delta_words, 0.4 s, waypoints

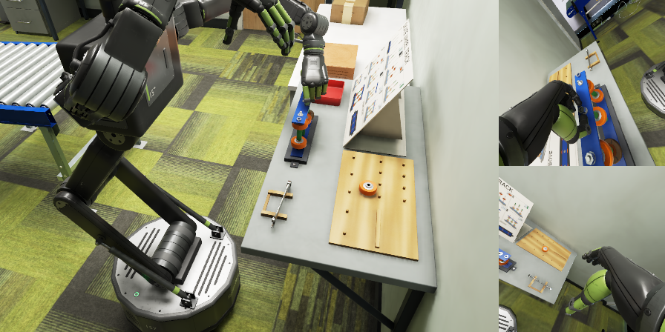R 4 318 708, 0 100 0, 96 0 -27, 96, tips 15 -12 123, 21 106 124, 4 106 125, -13 107 122, -28 104 102. L 153 655 1021, 0 100 0, 6 0 100, 10, tips 17 -29 107, 18 -65 108, 6 -43 74, -10 -40 66, -21 -39 60. Base. Camera 1599, -2 67 75, 100 3 0

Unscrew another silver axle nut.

R left 1 near 1 L near 1 cw 2 open 1t500500500i500500500m500500499r500500500l500500500 B500500500
